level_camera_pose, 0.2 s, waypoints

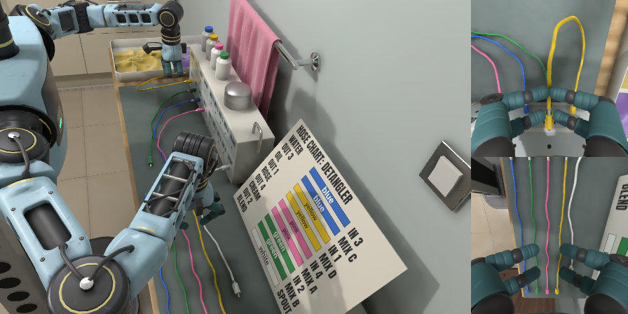R -28 683 482, 0 100 0, 94 0 34, 24, tips 19 -20 109, 19 20 109, -19 20 109, -19 -20 109. L -149 691 1083, 0 100 0, -32 0 95, 0, tips 19 7 110, 19 -8 110, -19 -13 109, -19 12 109. Base. Camera 1590, 7 69 72, 99 -10 0
R493671370500600500594500534024t500500500i500500500m500500500r500500500 L463673521500600500468500595000t500500500i500500500m500500500r500500500 B500500500

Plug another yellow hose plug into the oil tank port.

Ri500501499r500499499 L465673522500600500468500595000t500497498i500505497m500504498r500497497
